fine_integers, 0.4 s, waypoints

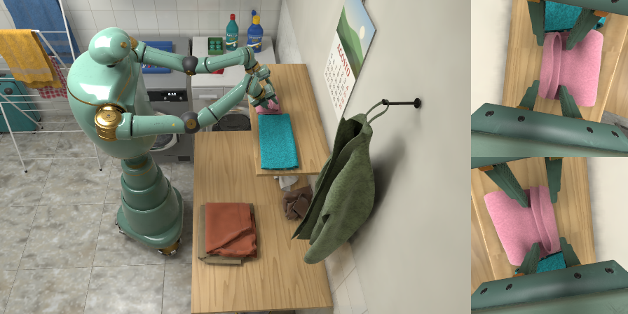R 699 -32 1302, 55 26 -79, 81 5 58, 40. L 694 56 1301, 55 -25 -79, -81 4 -58, 40. Base. Camera 434 -1200 2450, 6 60 -80, 100 -5 3
69874,-3214,130232,18072,20765,8508,4004,69366,5611,130138,-18207,20600,-8533,3997,0,0,0

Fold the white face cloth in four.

68852,-3428,134130,16989,19915,9491,4604,68320,5593,133947,-17156,19802,-9420,4597,21,1,0
